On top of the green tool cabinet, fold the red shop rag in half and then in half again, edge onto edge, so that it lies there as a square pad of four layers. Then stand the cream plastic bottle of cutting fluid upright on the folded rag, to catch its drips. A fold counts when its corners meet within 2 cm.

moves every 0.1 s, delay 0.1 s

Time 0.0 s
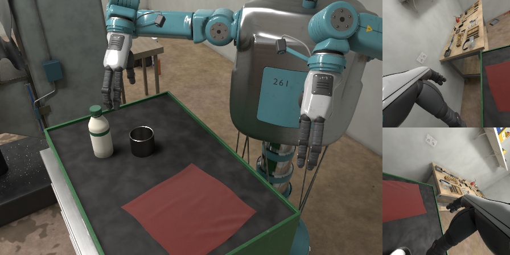C537 R458609430500600500478500402096t515488623i521606624m504606625e447597514 L554605378500600500522500598096t515512623i521394624m504394625e630576404

hold
Lm500502500
Li498500500m500519499
Li496500500m500544485
Li495500500m501556462
Li496500500m502544456
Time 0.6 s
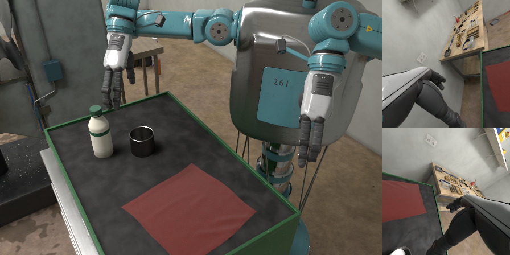C537 R458609430500600500478500402096t515488623i521606624m504606625e447597514 L554605378500600500522500598087t515512623i519395624m504425619e630576404

Lm502520467
hold
Lm501502493
Lm500500495
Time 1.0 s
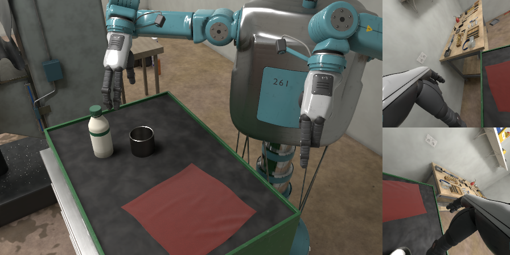C537 R458609430500600500478500402096t515488623i521606624m504606625e447597514 L554605378500600500522500598072t515512623i516395624m506456579e630576404

Rm500498500
Ri498500500m500481499
Ri496500500m500456485
Ri495500500m501444462
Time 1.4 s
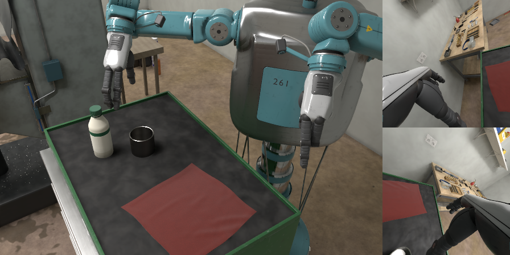C537 R458609430500600500478500402096t515488623i520606624m504596625e447597514 L554605378500600500522500598072t515512623i516395624m506456574e630576404

Ri496500500m502456456
Rm502480467
Rm501495485
Rm501498493
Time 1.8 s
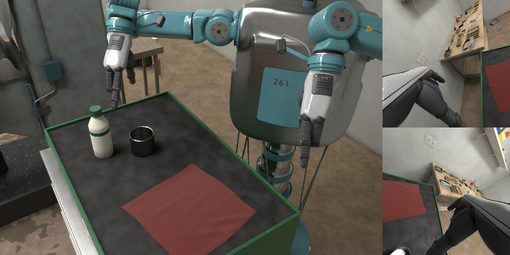C537 R458609430500600500478500402072t515488623i516605624m506544580e447597514 L554605378500600500522500598072t515512623i516395624m506456574e630576404

Rm500500495
hold
R502501499500500499500
R506502497499500497500
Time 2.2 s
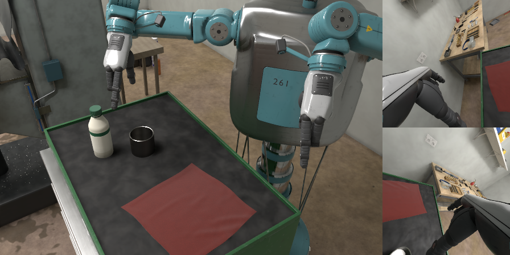C537 R458609430500600500478500402072t515488623i516605624m506544575e447597514 L554605378500600500522500598072t515512623i516395624m506456574e630576404

R510503495498500495500
R513504493498500492500
R517504491498500490500
R521505490497500488500
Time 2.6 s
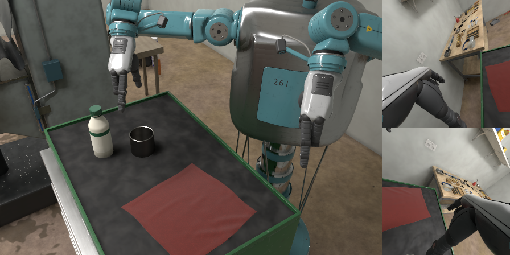C537 R463610427509600498478500402072t515488623i516605624m506544574e447597514 L554605378500600500522500598072t515512623i516395624m506456574e630576404

R525505489497500485500e500505497 Le501500500
R528506489497501482500e500505496
R531504488497502479500e500503497
R534503489498503477500e500503497
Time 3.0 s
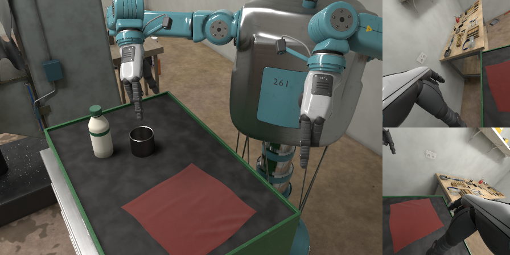C537 R475612422532595494477501403072t515488623i516605624m506544574e447597513 L554605378500600500522500598072t515512623i516395624m506456574e630575404

R536502489499504474500e500504496
R537499489500505471500e500504496
R537497489501506468500e500503496
R536494489503507466500e499503499
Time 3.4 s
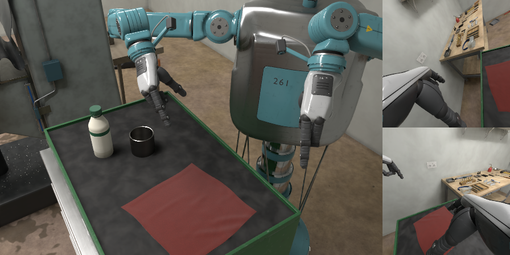C537 R492612418565575490473511404072t515488623i516605624m506544574e447597512 L554605378500600500522500598072t515512623i516395624m506456574e631575404

R534492489505509464500e499502499
R530490489507510462500e499501499
R524488488510512460500e499500499
R517489487512514458500e500500499
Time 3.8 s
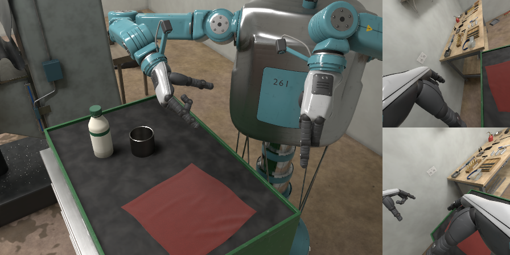C537 R507606413593532484473535410072t515488623i516605624m506544574e446599511 L554605378500600500522500598072t515512623i516395624m506456574e630575404

R510490486514515456500e499500500
R503493484516517455500e500502499
R495498482519519453500e499502498
R487504479524521446500e500505496
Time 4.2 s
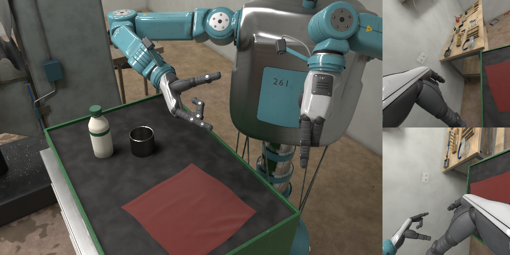C537 R510600406589476462488568427072t515488623i516605624m506544574e446599510 L554605378500600500522500598072t515512623i516395624m506456574e631575404

R479505476527523440500e499505493
R473506474528523437500e499507491
R467504475525523437500e500508489
R465504478521522438500e500506488
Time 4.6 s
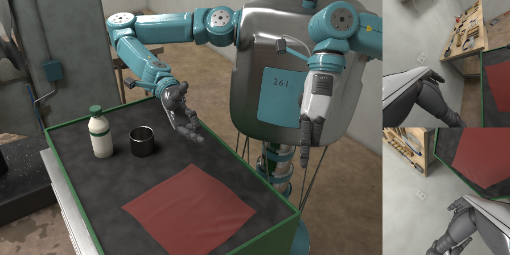C537 R498601393530443424538581455072t515488623i516605624m506544574e446602507 L554605378500600500522500598072t515512623i516395624m506456574e631575404

R465507482519521439500e500505489
R468511485517521440500e500503487
R472517489516521441500e500502487
R477520493514521442500e501501485
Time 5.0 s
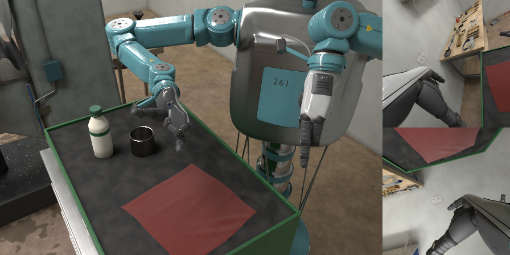C537 R481606385460472412580536452072t515488623i516605624m506544574e446604502 L554605378500600500522500598072t515512623i516395624m506456574e630575404

R482525497513522444500e501500485
R487526500511522447500e501501486
R492526503510523450500e501499486
R496526506510524453500e502499485
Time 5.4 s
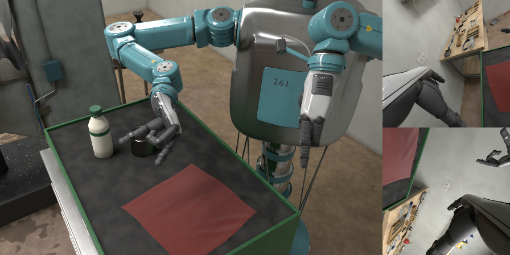C537 R473619385436533431568483429072t515488623i516605624m506544574e447604496 L554605378500600500522500598072t515512623i516395624m506456574e630575404

R500525509509525457500e501498487
R502523511508525461500e502498487
R504521513508525465500e502497488
R506518513507525468500e502496488
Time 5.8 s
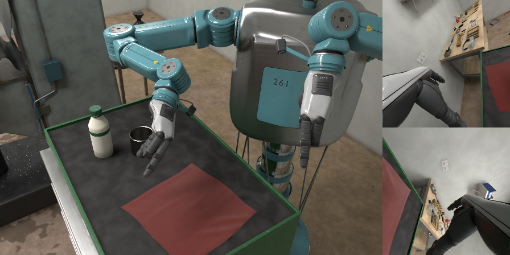C537 R474631390451577460520465408072t515488623i516605624m506544574e447604491 L554605378500600500522500598072t515512623i516395624m506456574e630575404

R506516514507525472500e503496487
R506513515506525476500e502496489
R505511515506524480500e502496490
R505509514506522483500e502495490
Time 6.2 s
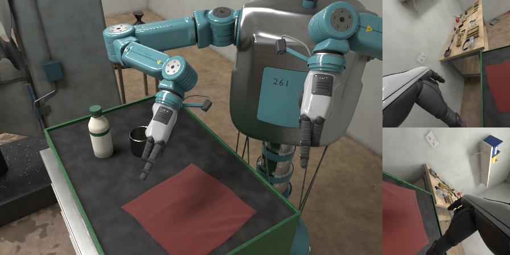C537 R477638398475595482473475407072t515488623i516605624m506544574e448602486 L554605378500600500522500598072t515512623i516395624m506456574e631575404

R505507513505520485500e503496490
R504505513504519488500e502497493
R503504512504517491500e502497493
R503503511504515493500e501496494
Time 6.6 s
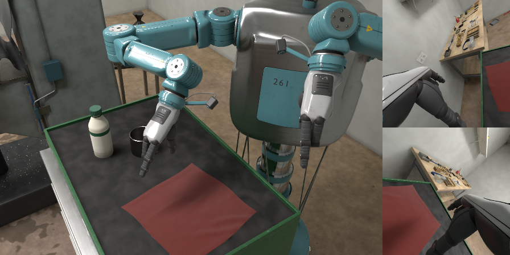C537 R480641404492599494443490418072t515488623i516605624m506544574e449600483 L554605378500600500522500598072t515512623i516395624m506456574e631575404

R502503509503513494500e502497494
R501501507502510496500e502498495
R501501506502507497500e501498497
R501501504502505498500
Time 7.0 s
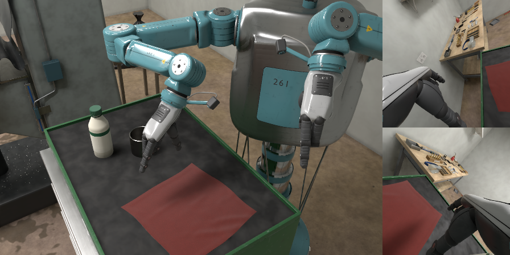C537 R481642408499600499429498430072t515488623i516605624m506544574e449599481 L554605378500600500522500598072t515512623i516395624m506456574e630575404

R500500502501503499500
hold
R500500500
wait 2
R500503500t500503501i500492502 L492509498500504500500t500497501i500508502
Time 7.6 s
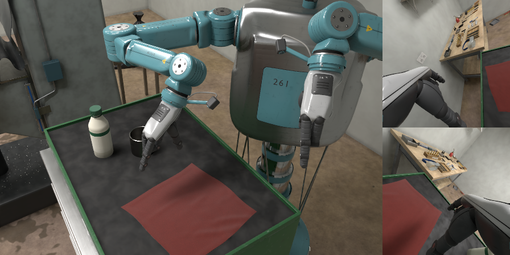C537 R481642409500600500427500432072t515488623i516605624m506544574e450599480 L554605378500600500522500598072t515512623i516395624m506456574e630575404

R500506500t500509501i500486501 L482519496500508500500t500491501i500514501
R500509500t500511501i500484501 L472529494500511500500t500489501i500516501
R500510500t500511501i500488500 L466535493500514500500t500489501i500512500
R500511500t500511500i500489500 L463538493500516500500t500489500i500511500
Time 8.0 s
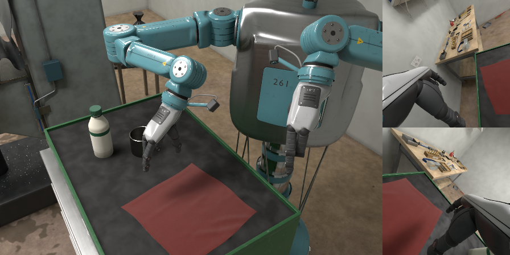C537 R481644409500600500427500432057t515495624i516592625m506544574e450600480 L547612376500600500532499595057t515505624i516408625m506456574e627580404

R500512500t500512500i500487500 L463538493500516501500t500488500i500513500
R499512500t500511500i500488500 L463539493499516501500t500489500i500512500
R499512500t500511500i500488500 L464540493499516501500t500489500i500512500e476517506
R500511500t500510500i500495500 L467542493499515501500t500490500i500505500e478514508
